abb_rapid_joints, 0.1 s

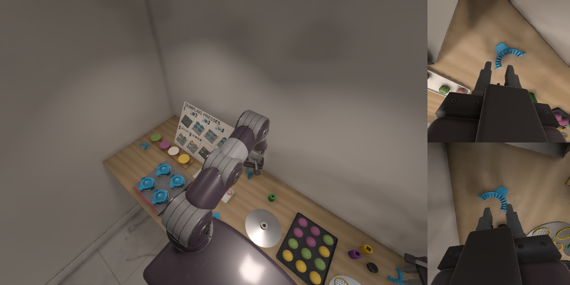R joints 35 82 -3 55 0 46 33, 504 -498 58, 0 0 -100, -93 -37 0, 30. L joints 3 74 -11 92 0 25 25, 514 211 57, -1 0 -100, 46 -89 0, 30. Torso joints 805. Base. Camera 3 49 878, 50 42 -76, 65 -76 0
T_ROB_R: MoveAbsJ [34.9,82.2,-3.1,54.7,0.1,46.2,33.1], vmax, fine, tool0;
T_ROB_R: g_MoveTo 30.0;
T_ROB_L: MoveAbsJ [2.8,73.9,-10.8,92.4,-0.2,24.7,25.0], vmax, fine, tool0;
T_ROB_L: g_MoveTo 29.8;
Set_torso [805.1];
Set_base [0.0,0.0,0.0];

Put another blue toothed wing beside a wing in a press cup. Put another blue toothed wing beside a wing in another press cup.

T_ROB_R: MoveAbsJ [35.1,81.5,-2.4,56.1,0.1,44.9,32.9], vmax, fine, tool0;
T_ROB_L: MoveAbsJ [2.6,75.4,-10.5,91.2,-0.3,24.0,25.3], vmax, fine, tool0;
Set_base [0.1,-0.2,0.0];
